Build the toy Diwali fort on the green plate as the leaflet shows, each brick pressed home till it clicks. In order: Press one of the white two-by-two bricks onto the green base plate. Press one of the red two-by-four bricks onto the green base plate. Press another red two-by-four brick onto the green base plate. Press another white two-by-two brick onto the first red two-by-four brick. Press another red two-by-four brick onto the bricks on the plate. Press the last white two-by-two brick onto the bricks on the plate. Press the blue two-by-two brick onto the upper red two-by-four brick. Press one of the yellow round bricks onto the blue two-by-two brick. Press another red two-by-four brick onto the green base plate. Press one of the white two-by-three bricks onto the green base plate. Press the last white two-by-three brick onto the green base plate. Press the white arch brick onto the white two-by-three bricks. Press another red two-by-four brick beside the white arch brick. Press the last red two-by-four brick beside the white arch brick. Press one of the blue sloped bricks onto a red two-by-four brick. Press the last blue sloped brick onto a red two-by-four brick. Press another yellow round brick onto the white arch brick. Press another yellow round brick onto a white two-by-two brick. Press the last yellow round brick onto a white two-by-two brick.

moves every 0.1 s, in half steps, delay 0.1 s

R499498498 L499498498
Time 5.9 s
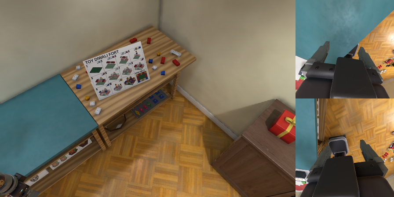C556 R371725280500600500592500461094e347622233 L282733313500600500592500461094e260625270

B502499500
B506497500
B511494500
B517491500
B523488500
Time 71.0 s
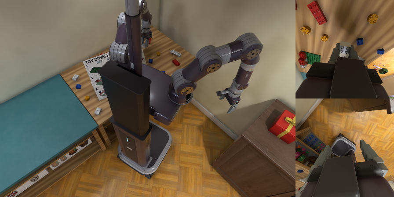C556 R628752406500600500526500403094e607628402 L498755550493599488580499440030e488647512

L382500532504510502500
L379502517501510502500
L377506502501508502500
L376514493500508504500
L381518488500510504500
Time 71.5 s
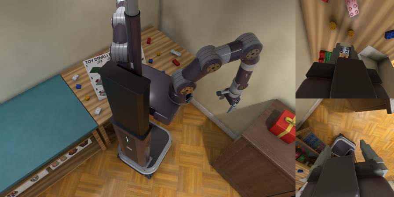C556 R628752407500600500526500403094e607628402 L463755558491599490574500433030e469648515

L382520483499510503500
L383520477499508503500
L386524471498508504500
L391530468498510504500
L402538470498508504500
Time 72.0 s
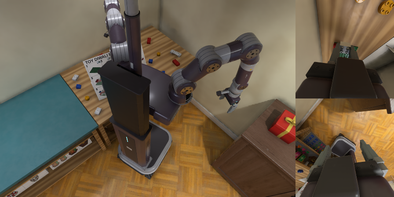C556 R628752407500600500526500403094e607628402 L432762553489599489569500427030e451652515

L418542473
L451540481
L480532491
L496518498500502500500
hold
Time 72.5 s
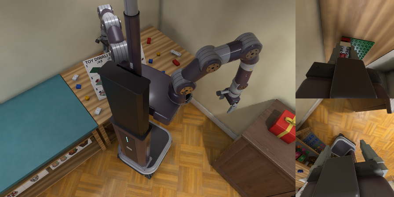C556 R628752407500600500526500403094e607628402 L417771549487599489567500425030e440661514

hold
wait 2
L501498497
L502498496
hold
hold
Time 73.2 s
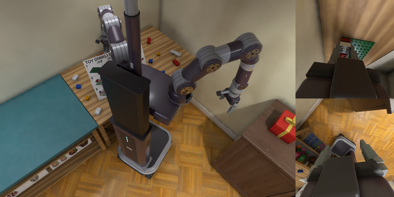C556 R628752407500600500526500403094e607628402 L418772549487599489566500425030e440662514

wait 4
L498498497
L497500495
L498502497
L501504497
L499506498
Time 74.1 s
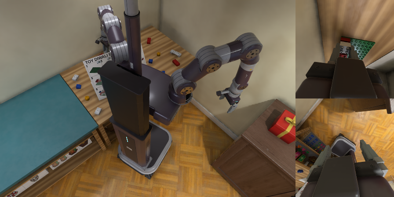C556 R628752407500600500526500403094e607628402 L417772548487599488566500425030e440662514

L499510498
L499516498
L499520498500500500500
L499522498
hold
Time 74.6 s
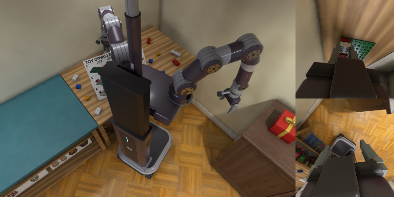C556 R628752406500600500526500403094e607628402 L417773548486598489566501425031e440663514

hold
hold
L498508497
L500502496502500499515
L500500496502500499511
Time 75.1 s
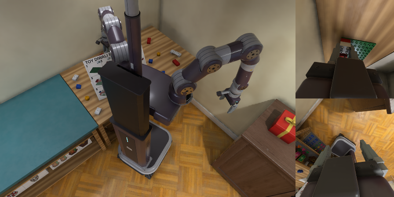C556 R628752406500600500526500403094e607628402 L417774548487598488566500425033e440664514

hold
hold
hold
L500498500
hold
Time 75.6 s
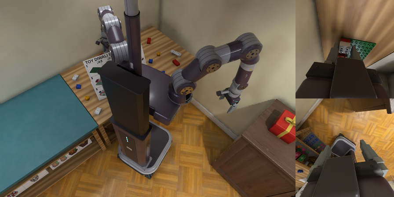C556 R628752407500600500526500403094e607628402 L417774548487599489566500425041e440663514

hold
hold
L498484497
L498470497
L499454498
L504446500
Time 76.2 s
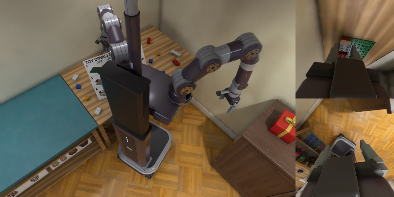C556 R628752407500600500526500403094e607628402 L417771548487599489566500425041e440660513

L528454499500496500500
L555468502500494500504
L583476513502488499500
L604478521503482498500
L615484524502478496500
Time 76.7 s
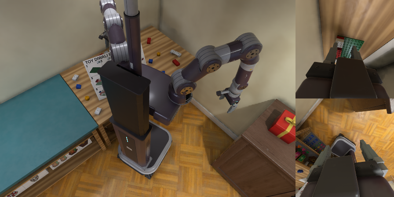C556 R628752407500600500526500403094e607628402 L428761549487599490570502428045e447650513

L617488527502476496500
L615492528502476496500
L614492526501476495500
L615494516501476495500
L618498505500476496500
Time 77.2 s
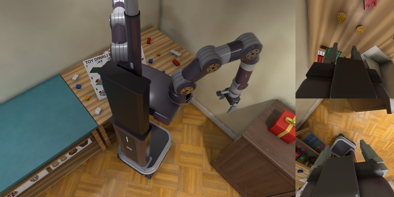C556 R628752407500600500526500403094e607628402 L459758556491599489584501445045e465649515

L618504489498478497500
L618508478499478498500
L608510458499476498500
L600512441496476498500
L591520426496476498500
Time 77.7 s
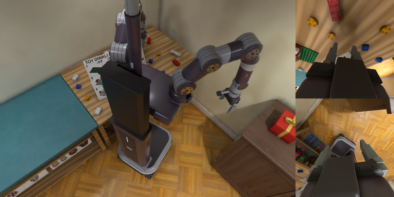C556 R628752407500600500526500403094e607628402 L490759552495599487593500464045e483650514

L578530420496478500500
L559542424496484500500
Re501502502 L542550435497490499500e539520495
L522544459499494498500
L507532484
